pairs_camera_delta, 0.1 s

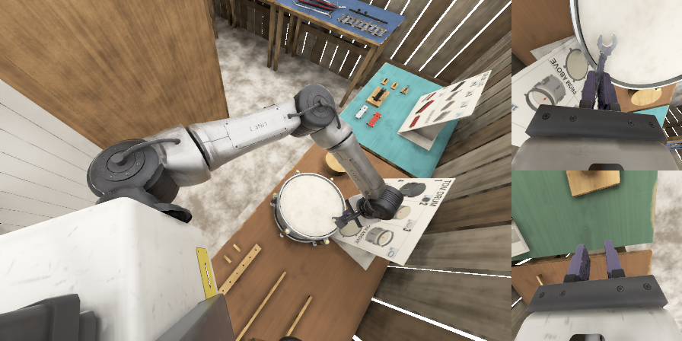R -253 565 541, -18 69 70, -73 -57 38, 27. L 344 162 636, -4 43 90, -28 -87 40, 9. Base. Head 70 64. Camera 867, 0 -44 -90

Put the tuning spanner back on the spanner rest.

R: position x=+0 y=+0 z=+0 | L: position x=-55 y=+17 z=-17 rotation rx=+0.7 ry=-3.0 rz=-3.3 grip=-9 | base forward=+0 left=+0 turn_left=+0.0
